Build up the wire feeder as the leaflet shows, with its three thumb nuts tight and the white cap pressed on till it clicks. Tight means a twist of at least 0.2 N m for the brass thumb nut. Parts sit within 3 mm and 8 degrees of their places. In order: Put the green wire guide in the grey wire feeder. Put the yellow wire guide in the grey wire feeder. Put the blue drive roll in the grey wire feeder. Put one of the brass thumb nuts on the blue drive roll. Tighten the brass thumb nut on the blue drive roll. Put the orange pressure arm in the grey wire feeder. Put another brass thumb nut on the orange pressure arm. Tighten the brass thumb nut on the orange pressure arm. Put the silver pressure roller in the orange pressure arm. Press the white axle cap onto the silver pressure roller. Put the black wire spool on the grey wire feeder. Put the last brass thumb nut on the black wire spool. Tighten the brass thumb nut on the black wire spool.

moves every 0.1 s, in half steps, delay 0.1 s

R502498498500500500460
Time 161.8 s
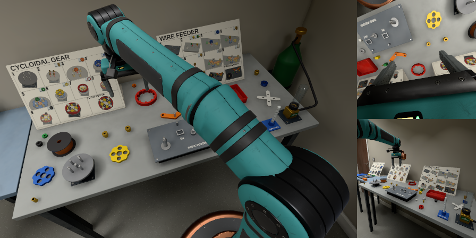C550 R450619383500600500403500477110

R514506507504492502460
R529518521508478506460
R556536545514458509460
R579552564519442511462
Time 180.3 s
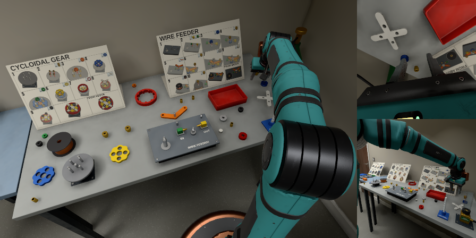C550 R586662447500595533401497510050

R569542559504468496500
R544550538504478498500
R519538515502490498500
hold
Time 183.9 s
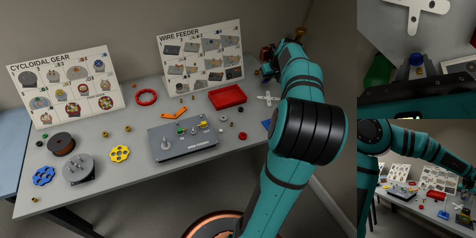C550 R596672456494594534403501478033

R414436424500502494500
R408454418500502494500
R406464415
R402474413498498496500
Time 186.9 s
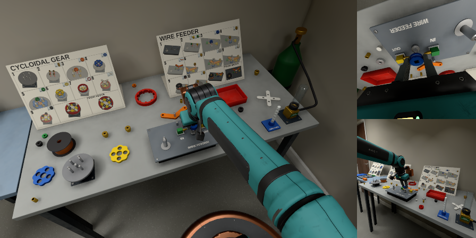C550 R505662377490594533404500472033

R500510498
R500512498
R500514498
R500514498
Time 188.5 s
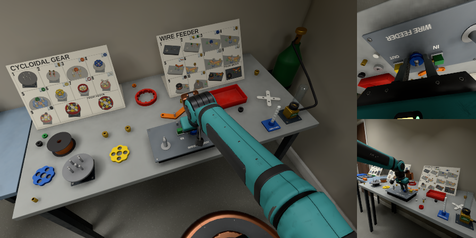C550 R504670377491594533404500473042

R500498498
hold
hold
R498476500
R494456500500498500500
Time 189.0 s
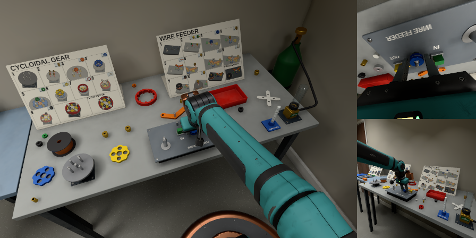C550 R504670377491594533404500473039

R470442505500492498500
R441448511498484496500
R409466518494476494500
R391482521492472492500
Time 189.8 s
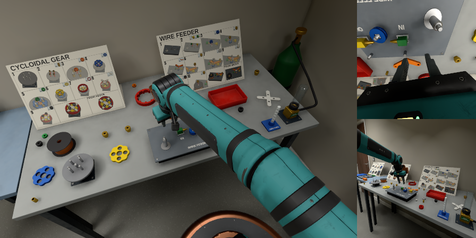C550 R478660382491596525413504450042

R377506520486470491500
R377506518486470491500
R377508518484470489500
R379512518482470489500
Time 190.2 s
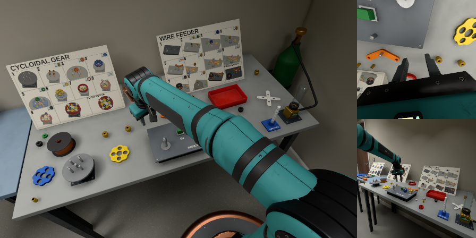C550 R456661386493599515424505435042

R383522518481470489500
R393534517481472489500
R423544510484480491500
R454550504490488496500
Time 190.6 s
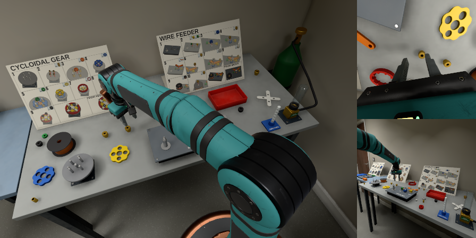C550 R434667389500600502438501421042

R484534501
R496516498
hold
R502498498500500500500
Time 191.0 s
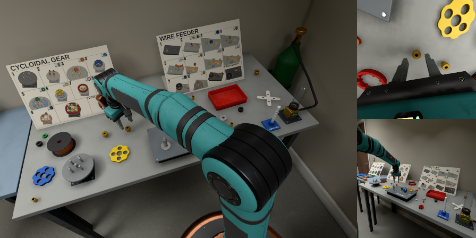C550 R432672389500600500440500420042

hold
R502502500
R502520500
R502542500
R502552500
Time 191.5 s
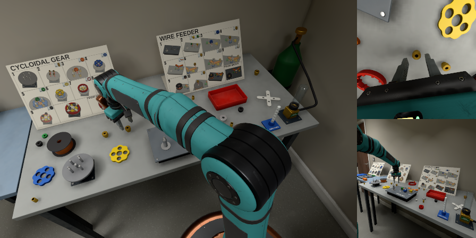C550 R432674390500600500440500420042

R500546500
R502526498
hold
hold
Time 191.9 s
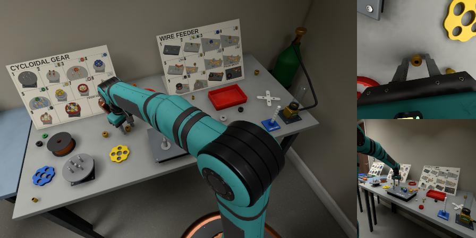C550 R432681390500600500440500420042

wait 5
R504496500
hold
hold
R502498498
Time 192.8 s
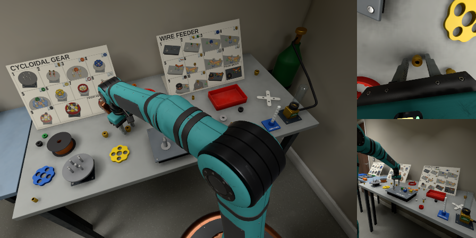C550 R432681390500600500440500420042

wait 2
R502496498500502500460
R502496498500502500460
R502496498500500500460
R502498498500500500476
hold
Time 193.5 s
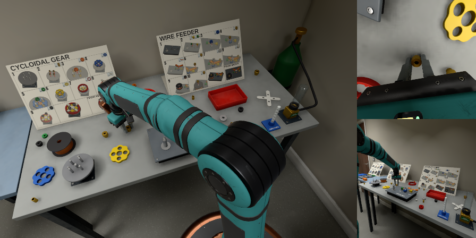C550 R432681390500600500440500420024

hold
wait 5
R508472498500496502500
R516446497502492502500
R542420494506482504500
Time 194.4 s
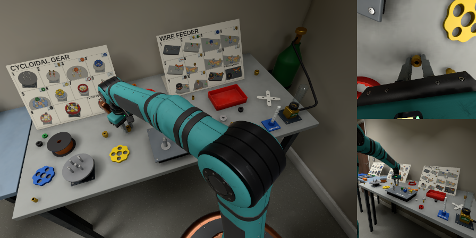C550 R432680390500600500440500420024

R567416489510472506500
R589424486512462507500
R595436485514458505500
R597454483512456503500
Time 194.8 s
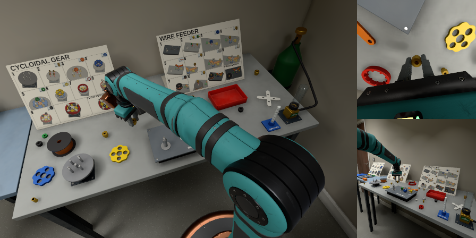C550 R444666388496600505455503411024

R599462483510456500500
R601470481508456498500
R603472481506456496500
R603476481504456496500
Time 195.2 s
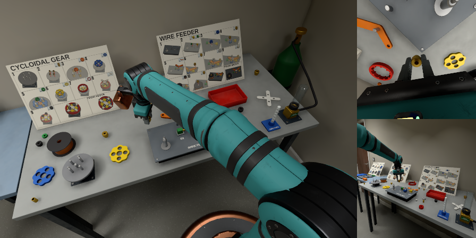C550 R461660385493599510481508402024

R603476481502456494500
R601478481500456492500
R601480479498456490500
R601484479496456490500
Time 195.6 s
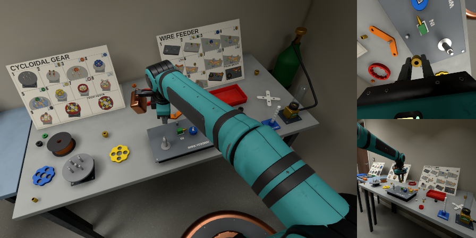C550 R481656382494599509512510401024

R601486479494458490500
R601494479492458490500
R595506479490460490500
R577524482490468492500
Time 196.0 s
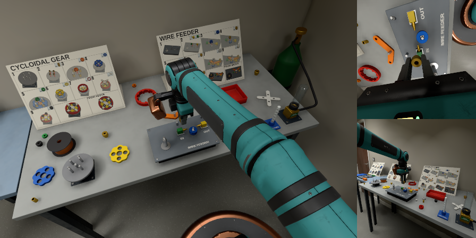C550 R496655378497600505534506406024

R553538488492478494500
R526532493
R510516496498496498500
hold
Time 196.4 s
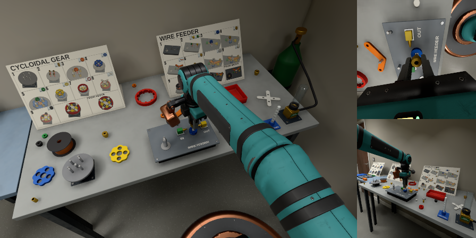C550 R505660377500600501546501411024

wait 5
R500500498
hold
hold
hold
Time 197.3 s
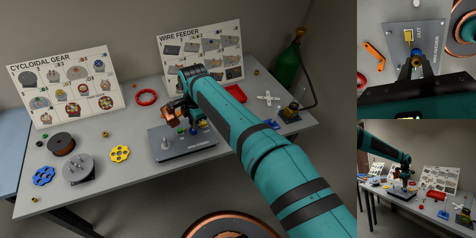C550 R505661376500600500546501411024

R500498500
R500502500
R500504500
R500506500
R500506498
R500506498
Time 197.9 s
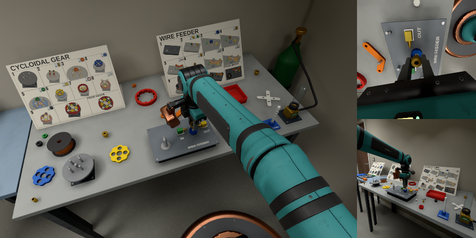C550 R505662377500600501546501411024

R500508498
R500508500
R500508498
R500506498
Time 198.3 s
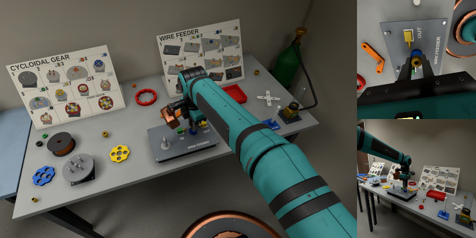C550 R505663377500600500546500411024

hold
hold
R500500500500510500500
R500500500500528500500
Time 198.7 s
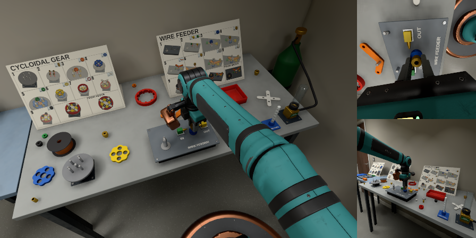C550 R505664377500600500546500411024

R500498500500566500500
R500498500500602500500
R500500500500626500500
R500500500500634500500
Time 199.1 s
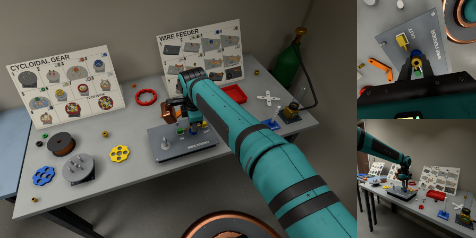C550 R505664376500600500506500400024

R500500500500636500500
R500500500500636500500
R500498500500636500500
R500498500500636500500
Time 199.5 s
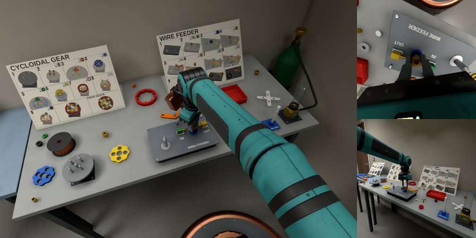C550 R505664376500600500431500427024

R500498500500636500500
R500498500500636500500
R500498500500636500500
R500498500500636500500
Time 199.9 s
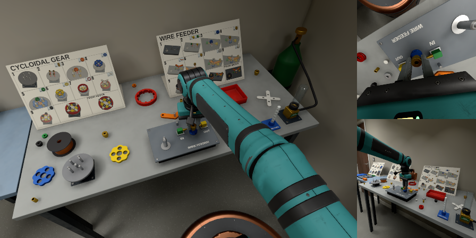C550 R504664376500600500400500501024

R500498500500636500500
R500498500500636500500
R500498500500638500500
R500500500500638500500
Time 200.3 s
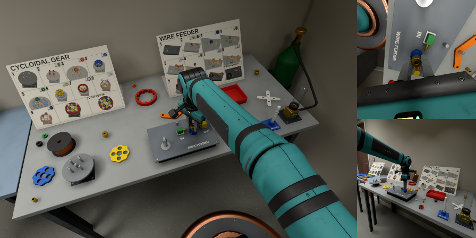C550 R504664376500600500433500574024

R500500500500636500500
R500500500500636500500
R500498500500636500500
R500498500500636500500
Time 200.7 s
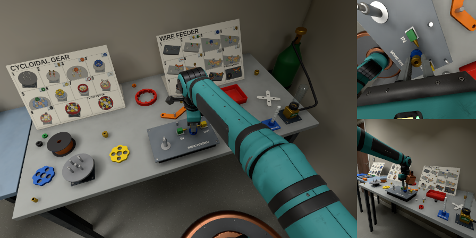C550 R504664376500600500509500600024

R500498500500636500500
R500498500500628500500
R500498500500590500500
R500498500500546500500
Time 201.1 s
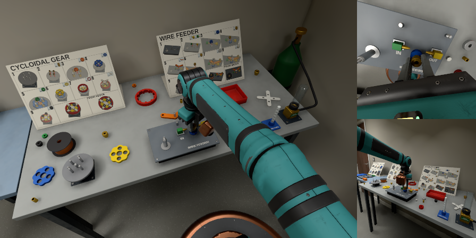C550 R504664377500600500581500559024

hold
hold
hold
R500500500500500500510
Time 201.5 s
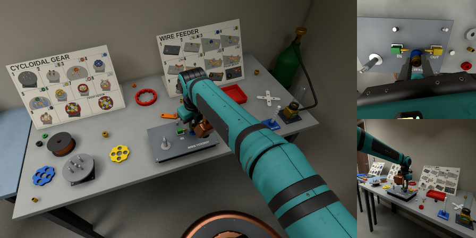C550 R504664377500600500584500554024

R500500500500500500508
hold
hold
R502496498500476500500
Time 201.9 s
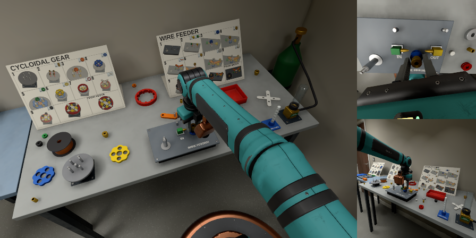C550 R504665377500600500584500554032

R502496498500432500500
R500498498500390500500
R500498498500368500500
R500498498500362500500
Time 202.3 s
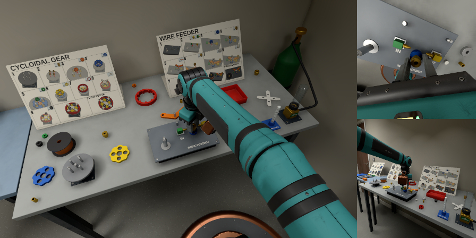C550 R504664377500600500554500584032

R500498498500362500500
R500498498500362500500
R500498498500364500500
R502498498502364500500
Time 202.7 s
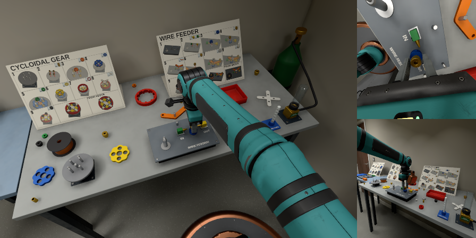C550 R504664377500600499464501593032

R502498498502364500500
R500498498502362502500
R500498498500362500500
R500498498500362500500
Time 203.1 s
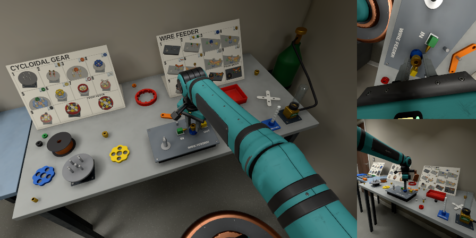C550 R504664377500600500411500545032

R500498498500364500500
R500498498500364502500
R502498498500364502500
R502498498500362500500
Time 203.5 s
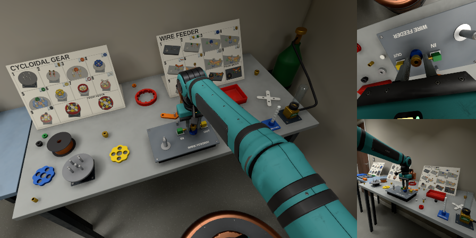C550 R504664377500600500407500464032

R502498498500362500500
R500498498500362500500
R500498500500364500500
R500498498500364500500
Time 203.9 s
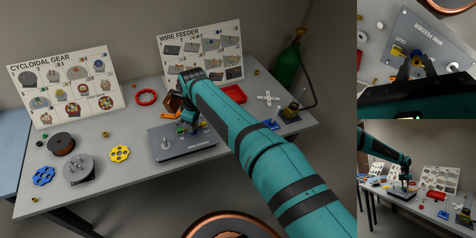C550 R504664377500600500465500406032

R500498498500364500500
R500498498498364500500
R502498500498362500500
R502498500498362500500
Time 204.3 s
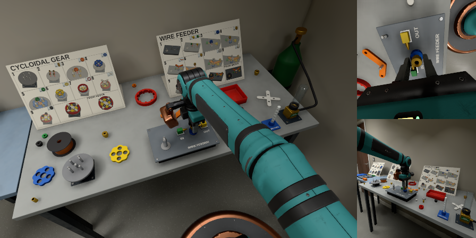C550 R504664377500600500545500411032

R502498498500362502500
R500498498500364502500
R500498498500364500500
R500498498500388498500
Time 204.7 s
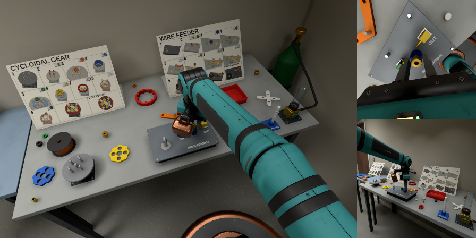C550 R505664377500600500599500484032

R500498498500432498500
R500498498500474500500
hold
hold
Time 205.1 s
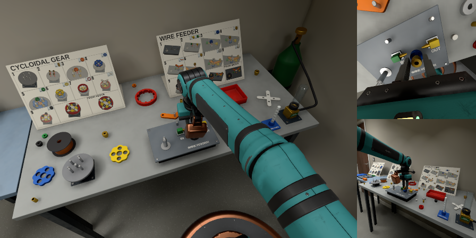C550 R504664377500600500599500514032

hold
R500498498500500500468
hold
hold
hold
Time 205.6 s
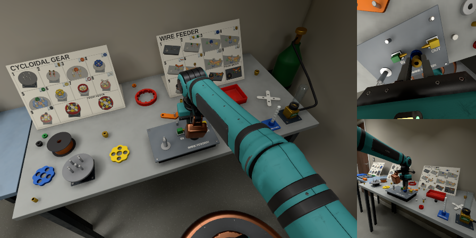C550 R504664377500600500599500514024

R500498498500526500500
R500498498500570500500
R500498498500612500500
R500498498500632500500
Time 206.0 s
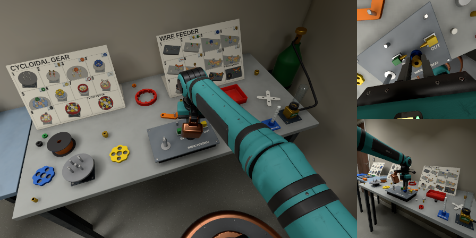C550 R505664377500600500598500481024

R500498498500636500500
R500498498500636500500
R500498498500636500500
R498498500500638500500
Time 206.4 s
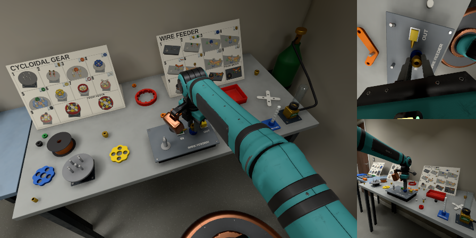C550 R505665377500600500561500420024

R498498500500638500500
R498498500500638500500
R498498500502636500500
R498498500502636500500
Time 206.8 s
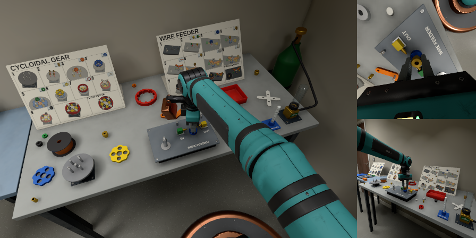C550 R505665376500600499481499402024

R498498500502636500500
R498498502502638500500
R500498500500638500500
R500498500500638500500
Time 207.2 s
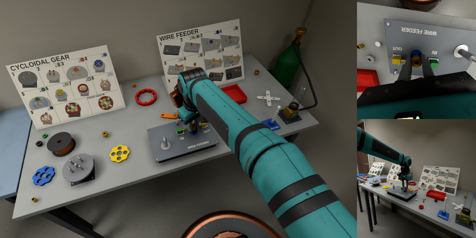C550 R505665376500600500415500448024

R500498500500638498500
R500498500500636498500
R500498500500636498500
R500498500500636498500
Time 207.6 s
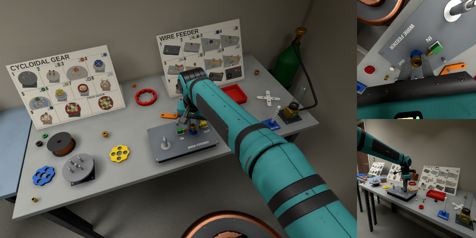C550 R504665376500600499404500529024

R500498500500638498500
R500498500500638498500
R500498500500638498500
R500498500500636498500
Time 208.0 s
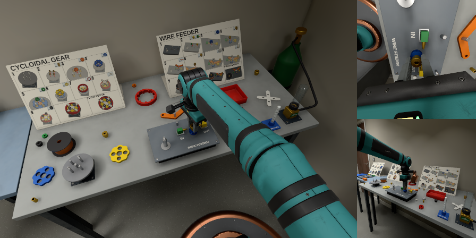C550 R504665376500600500457500590024

R500498500500636500500
R500498500500636500500
R500498500500638500500
R500498500500638500500
